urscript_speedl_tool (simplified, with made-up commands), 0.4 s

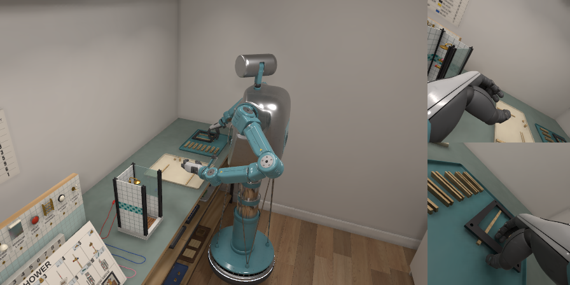R 60 1104 2238, 0 100 0, -94 0 34, 40, tips 15 19 124, 21 74 125, 5 74 125. L -66 844 1411, -5 26 96, 100 0 5, 31, tips 15 -24 125, 21 -70 126, 4 -70 126. Base. Camera 1125, 3 46 89, 100 -6 0

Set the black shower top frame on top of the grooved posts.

right: speedl(in_tool([0.000, 0.001, 0.003, 0.00, 0.00, 0.00]), a=5)
right: rq_move(169)
right: set_thumb([0.000, 0.010, 0.000])
right: set_index([0.000, -0.010, 0.000])
right: set_middle([0.000, -0.012, 0.000])
left: speedl(in_tool([0.000, 0.000, 0.000, 0.00, 0.00, 0.00]), a=5)
left: rq_move(172)
left: set_thumb([0.000, 0.000, 0.000])
left: set_index([0.000, 0.000, 0.000])
left: set_middle([0.000, 0.000, 0.000])
set_base([0.000, 0.000, 0.000])
